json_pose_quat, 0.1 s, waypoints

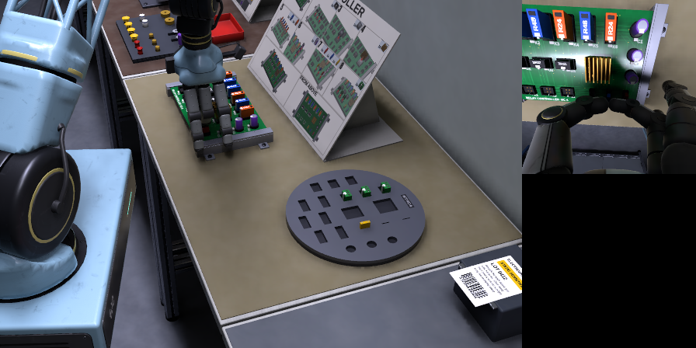R 257 620 53, -1 2 -100, 30 -95 -2, 0, tips 0 -13 158, 30 98 175, 0 9 160, -30 95 177. Camera 346 -684 919, 2 79 -62, 100 -3 0
{"arm": {"position": [0.257, 0.620, 0.053], "rotation": [0.011, -0.988, -0.152, 0.005], "gripper": 0.000, "thumb": [0.000, -0.013, 0.158], "index": [0.030, 0.098, 0.175], "middle": [0.000, 0.009, 0.160], "ring": [-0.030, 0.095, 0.177]}}

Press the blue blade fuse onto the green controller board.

{"arm": {"position": [0.257, 0.620, 0.049], "thumb": [0.000, -0.009, 0.156], "index": [0.030, 0.098, 0.176], "middle": [0.000, 0.004, 0.157]}}
